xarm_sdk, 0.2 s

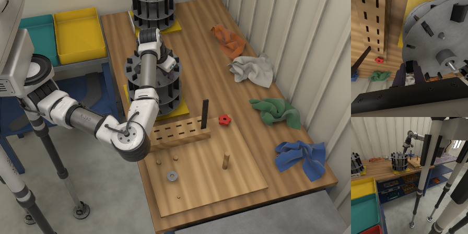R 650 188 1044, 25 24 -94, -68 73 0, 19. Base. Camera 615 -806 1987, 4 64 -77, 100 -7 0
arm.set_servo_cartesian([650.1, 188.4, 1043.9, 180.0, 20.3, -137.0])
arm.set_gripper_position(150)
base.move(0.0, 0.0, 0.0)

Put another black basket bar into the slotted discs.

arm.set_servo_cartesian([649.2, 188.5, 1039.4, 180.0, 20.0, -136.9])
arm.set_gripper_position(76)
